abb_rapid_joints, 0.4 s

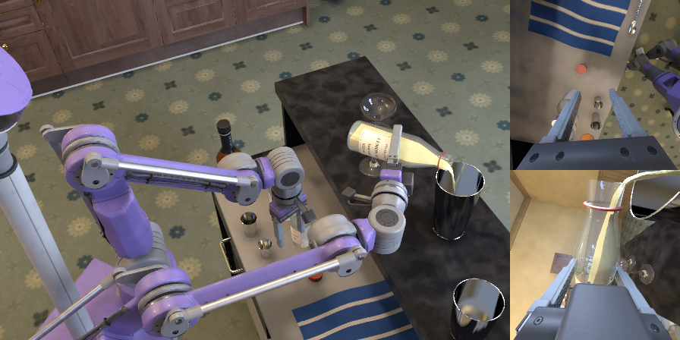R joints -45 53 85 86 55 -10, 421 548 453, -19 98 -4, 11 -2 -99, 67. L joints 44 -7 120 5 85 111, 220 406 204, 0 0 -100, -42 -91 0, 54. Torso joints 304. Camera 623 -348 1357, -37 58 -73, 89 44 -10
T_ROB_R: MoveAbsJ [-45.4,53.0,85.3,85.6,55.5,-9.9], vmax, fine, tool0;
T_ROB_R: g_MoveTo 67.2;
T_ROB_L: MoveAbsJ [43.6,-6.9,119.8,4.9,85.3,111.4], vmax, fine, tool0;
T_ROB_L: g_MoveTo 54.2;
Set_torso [303.5];

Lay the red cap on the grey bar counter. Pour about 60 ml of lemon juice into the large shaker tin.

T_ROB_R: MoveAbsJ [-45.4,52.8,85.4,85.8,55.5,-9.9], vmax, fine, tool0;
T_ROB_R: g_MoveTo 57.3;
